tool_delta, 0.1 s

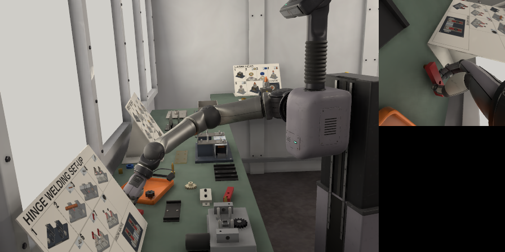R -221 533 1015, -37 92 13, -34 0 -94, 16, tips 13 26 104, 20 55 105, 5 55 105, -8 34 54. Base. Camera 1403, -1 25 97, 100 5 0

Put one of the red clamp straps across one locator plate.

R496500490500500500485t504533483i498483493m500483491r500500499 B500500500
